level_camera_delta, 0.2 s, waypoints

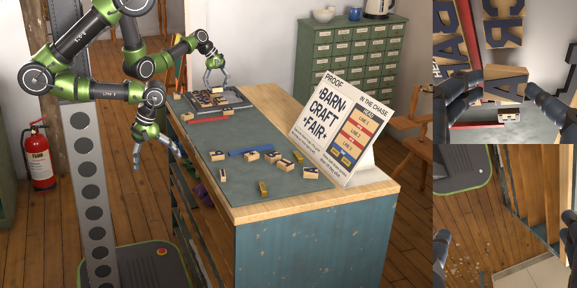R -202 780 1373, 27 96 5, 95 -27 17, 126, tips 0 -75 146, 12 74 147, -12 74 147. L -2 786 2067, 6 99 -15, 98 -3 18, 45, tips 0 31 145, 12 -31 147, -12 -31 147. Base. Camera 876, 0 47 89, 100 1 0

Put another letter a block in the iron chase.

Ri500500500m500500500 L500508513499483503485t500490498i500509498m500509498 B500500500
